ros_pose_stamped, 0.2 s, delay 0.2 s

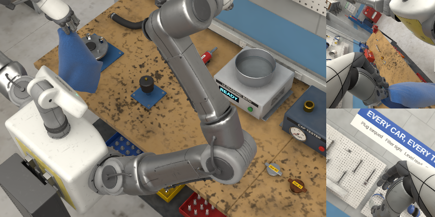R 447 -311 1880, 58 9 -81, 81 7 59, 47, tips 13 19 134, 25 82 135, 6 83 135, -11 84 131. L 322 257 1511, 31 6 -95, -5 100 5, 0, tips 16 -35 135, 25 -49 134, 8 -52 135, -11 -52 132. Camera -255 -811 2597, 40 45 -80, 68 -73 -7
right_pose: {position: {x: 0.4467, y: -0.3106, z: 1.8796}, orientation: {x: 0.640, y: 0.703, z: 0.240, w: 0.197}}
right_gripper: {position: 0.0470}
right_thumb: {thumb_x: 0.0134, thumb_y: 0.0193, thumb_z: 0.1340}
right_index: {index_x: 0.0248, index_y: 0.0824, index_z: 0.1354}
right_middle: {middle_x: 0.0064, middle_y: 0.0827, middle_z: 0.1351}
right_ring: {ring_x: -0.0112, ring_y: 0.0836, ring_z: 0.1314}
left_pose: {position: {x: 0.3216, y: 0.2567, z: 1.5115}, orientation: {x: -0.021, y: 0.987, z: 0.026, w: 0.155}}
left_gripper: {position: 0.0000}
left_thumb: {thumb_x: 0.0160, thumb_y: -0.0352, thumb_z: 0.1346}
left_index: {index_x: 0.0253, index_y: -0.0494, index_z: 0.1341}
left_middle: {middle_x: 0.0075, middle_y: -0.0517, middle_z: 0.1355}
left_ring: {ring_x: -0.0111, ring_y: -0.0517, ring_z: 0.1316}

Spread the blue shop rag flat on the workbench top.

right_pose: {position: {x: 0.4467, y: -0.3106, z: 1.8798}, orientation: {x: 0.640, y: 0.703, z: 0.240, w: 0.197}}
right_gripper: {position: 0.0469}
right_thumb: {thumb_x: 0.0132, thumb_y: 0.0191, thumb_z: 0.1340}
right_index: {index_x: 0.0247, index_y: 0.0821, index_z: 0.1355}
right_middle: {middle_x: 0.0064, middle_y: 0.0826, middle_z: 0.1351}
right_ring: {ring_x: -0.0113, ring_y: 0.0835, ring_z: 0.1314}
left_pose: {position: {x: 0.3215, y: 0.2567, z: 1.5118}, orientation: {x: -0.021, y: 0.987, z: 0.027, w: 0.155}}
left_thumb: {thumb_x: 0.0190, thumb_y: -0.0582, thumb_z: 0.1266}
left_index: {index_x: 0.0217, index_y: -0.0400, index_z: 0.1300}
left_middle: {middle_x: 0.0060, middle_y: -0.0454, middle_z: 0.1321}
left_ring: {ring_x: -0.0111, ring_y: -0.0520, ring_z: 0.1315}
